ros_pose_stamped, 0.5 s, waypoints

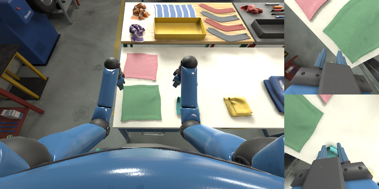R 557 -228 956, 13 1 -99, 75 -66 10, 36. L 549 149 937, 6 0 -100, -78 -63 -5, 36. Base. Head 0 62. Camera 95 0 1662, 47 0 -88, 0 -100 0
right_pose: {position: {x: 0.5567, y: -0.2283, z: 0.9558}, orientation: {x: 0.909, y: 0.412, z: 0.061, w: 0.025}}
right_gripper: {position: 0.0355}
left_pose: {position: {x: 0.5491, y: 0.1494, z: 0.9372}, orientation: {x: -0.901, y: 0.433, z: -0.029, w: 0.013}}
left_gripper: {position: 0.0364}
base: {forward: 0.0000, left: 0.0000, turn_left: 0.000}
head: {pan: 0.000, tilt: 1.078}

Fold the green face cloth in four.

right_pose: {position: {x: 0.5924, y: -0.1626, z: 0.9510}, orientation: {x: 0.805, y: 0.592, z: 0.029, w: 0.000}}
right_gripper: {position: 0.0356}
left_pose: {position: {x: 0.5842, y: 0.1374, z: 0.9433}, orientation: {x: -0.812, y: 0.584, z: -0.012, w: -0.006}}
left_gripper: {position: 0.0337}
base: {forward: 0.0000, left: 0.0001, turn_left: 0.000}
